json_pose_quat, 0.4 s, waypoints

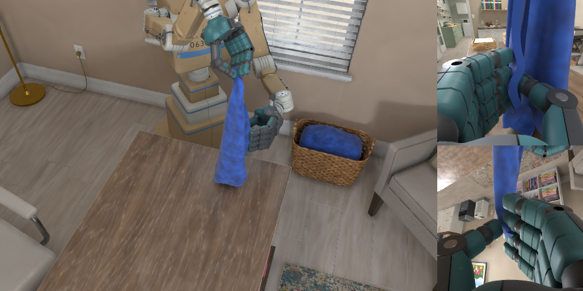R 769 -192 1314, 66 12 -75, -21 98 -3, 0, tips 0 -23 177, 43 0 182, 14 0 182, -14 0 182, -43 0 182. L 807 -142 1002, 48 -88 2, -88 -48 0, 0, tips 0 17 181, 43 -7 184, 14 -7 184, -14 -7 184, -43 -7 184. Camera 1728 -751 2145, -61 31 -73, 45 89 0
{"right": {"position": [0.769, -0.192, 1.314], "rotation": [0.356, -0.105, 0.928, 0.025], "gripper": 0.000, "thumb": [0.000, -0.023, 0.177], "index": [0.043, 0.000, 0.182], "middle": [0.014, 0.000, 0.182], "ring": [-0.014, 0.000, 0.182], "little": [-0.043, 0.000, 0.182]}, "left": {"position": [0.807, -0.142, 1.002], "rotation": [0.363, 0.602, -0.357, 0.615], "gripper": 0.000, "thumb": [0.000, 0.017, 0.181], "index": [0.043, -0.007, 0.184], "middle": [0.014, -0.007, 0.184], "ring": [-0.014, -0.007, 0.184], "little": [-0.043, -0.007, 0.184]}}

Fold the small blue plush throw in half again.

{"right": {"position": [0.769, -0.192, 1.315], "rotation": [0.354, -0.107, 0.929, 0.021], "thumb": [0.000, -0.010, 0.172], "index": [0.043, -0.007, 0.179], "middle": [0.014, -0.005, 0.179], "ring": [-0.014, -0.007, 0.179], "little": [-0.043, -0.007, 0.179]}, "left": {"position": [0.811, -0.139, 1.001], "rotation": [0.361, 0.603, -0.357, 0.616], "thumb": [0.000, 0.017, 0.179], "index": [0.043, -0.016, 0.183], "middle": [0.014, -0.016, 0.183], "ring": [-0.014, -0.016, 0.183], "little": [-0.043, -0.016, 0.183]}}
